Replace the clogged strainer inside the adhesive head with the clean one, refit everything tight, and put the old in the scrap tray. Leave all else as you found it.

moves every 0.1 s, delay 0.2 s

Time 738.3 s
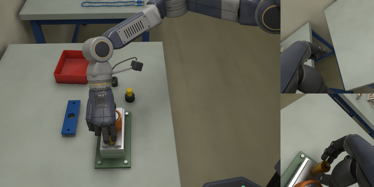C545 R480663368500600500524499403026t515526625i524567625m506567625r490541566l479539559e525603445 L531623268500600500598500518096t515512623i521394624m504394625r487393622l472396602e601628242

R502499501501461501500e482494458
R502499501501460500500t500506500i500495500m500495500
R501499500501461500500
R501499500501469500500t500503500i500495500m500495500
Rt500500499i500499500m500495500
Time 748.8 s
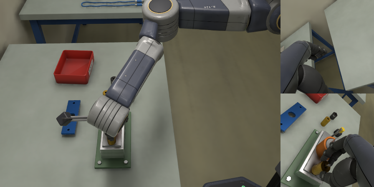C545 R480663368499600500496500600017t512530624i525562625m505562625r490543556l478542551e515596408 L531624268500600500598500518096t515512623i521394624m504394625r487393622l472396602e601628243

R501500502500463499500t501497500i500504500m500504500e500486521
R501500502500461500500t501497499m501506500r500498502l501498502
R501500502500461500500t502498499m501506500r500499506l501498505
R501500501500461499500t502500500m501506501r500499505l500499504e505488529
R501500501500461500500i499501500m501501500l500499503
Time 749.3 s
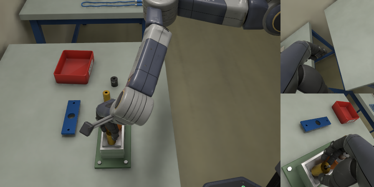C545 R479663368500600500434500575027t513525624i525566625m506567625r490540558l479540553e516589421 L531624268500600500598500518096t515512623i521394624m504394625r487393622l472396602e601629242

R501500501500462500500t501502500m500499500r500500505l500500502e509490533
R501500501500462500500m500498500e511489533
R501499501499461500500r500500504l501500502
R501499501499461500500e515491532
R500499501500462500500l500500502
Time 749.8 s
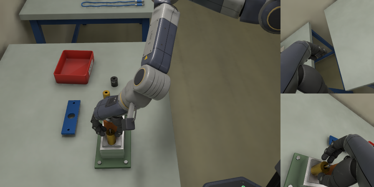C545 R480663368500600500400500509026t515526624i524567625m506568625r490540565l478539557e521583438 L531624268500600500598500518096t515512623i521394624m504394625r487393622l472396602e601628243

R500499500500462500500l500500502e514489523
R501500500499461499500
R501500500499467499500e507479505
R499498501499474500500
R499498500499478500500
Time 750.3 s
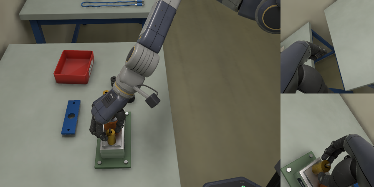C545 R480663368501600501419501441026t515526624i524567625m506568625r490540566l478539559e527575448 L531623268500600500598500518096t515512623i521394624m504394625r487393622l472396602e601628243

R500499500499478500500
R501500500500476501500e505541517
R501499500500475501500e506555517
R501499501500472500500e505554508
R501499501500467500500
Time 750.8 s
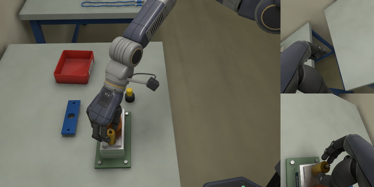C545 R480663368500600500453500412026t515526624i524567625m506568625r490540566l478539559e530588455 L531624268500600500598500518096t515512623i521394624m504394625r487393622l472396602e601629242

R501500500500462500500
R501500499500460500500
R502500500500460500500e482507470
R502499500500461500500
R501499500500461501500
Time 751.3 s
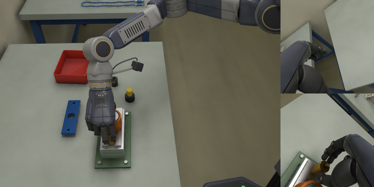C545 R480663368500600500521500402026t515526624i524567625m506568625r490540566l478539559e526603446 L531624268500600500598500518096t515512623i521394624m504394625r487393622l472396602e601629242

R502500501500461501500
R502499501501461500500t500504500i500496500m500495500e483491454
R501499501501460500500
R501499500501466501500t500501500i500496500m500495500
R501499500501482501500t500498500i500496500m500495500
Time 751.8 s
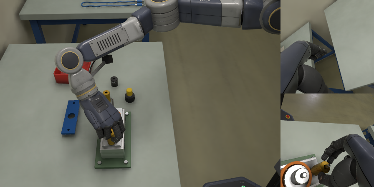C545 R480663368500600499583499444021t515528624i524564625m506564625r490540566l478539559e517601423 L531623268500600500598500518096t515512623i521394624m504394625r487393622l472396602e601628243

Ri500496500m500495500
Ri500501500m500495500
Rt500508499i499497499m500497498
R500500502500501500500t502519495i499492497m499492496r500500497l501500498
Rt503528490i498486495m499488493
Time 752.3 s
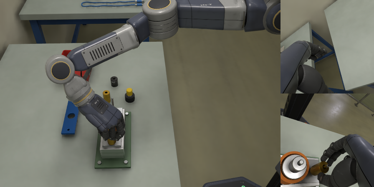C545 R480663367500600500591500457020t515527624i524563625m506560626r490540566l478539559e516600417 L532623268500600500598500518096t515512623i521394624m504394625r487393622l472396602e601628243

R501500502500507500500t502521493i498488496m499489494r500500497l501501497
R501500502501528500500t502517495i498490497m500491496r500500497l501500497e506502531
R501500502500547500500t503518494i498489496m500491496r500500497
R501500502500554501500t503522493i498487496m500490496r500500497l500500498
R501500502500555500500t504525491i498486495m500489495r500500497l500500498e525504555
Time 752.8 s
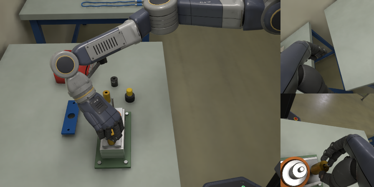C545 R480663367500600501567500426016t514530624i524562625m505559625r490540561l479539555e519602431 L531624268500600500598500518096t515512623i521394624m504394625r487393622l472396602e601629243

R501500502499554500500l500500498
R501500501499550501500i497486495r500501497l500501498e521488537
R502500500499542501500l500501498e512475523
R502500500499536500500
R501500500500533500500e498456499
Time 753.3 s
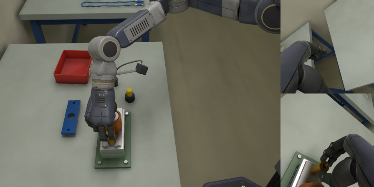C545 R479663368500600500478500403015t513530624i524562625m506559625r490541557l479540552e530597454 L531623269500600500598500518096t515512623i521394624m504394625r487393622l472396602e601628243

R501501500500529500500t506525491r499501499l500501499e493438486
R501500500500524500500
R501500500500521500500e494457475
R502500500500520500500t505523492i498487496m500491496r500502499
R502500500500520500500t505525490i497486495m500490495
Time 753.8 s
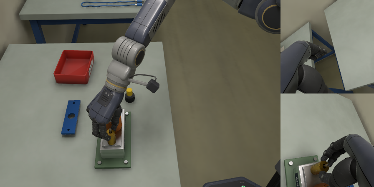C545 R479663368500600500432500427015t514530624i524562625m506559625r490542556l478542551e528570447 L531624268500600500598500518096t515512623i521394624m504394625r487393622l472396602e601629243

R502501500500522500500
R502501500500530500500t506525490
R501500500500538500500e489517490
R501500500499545500500
R500500499500551500500e481515465
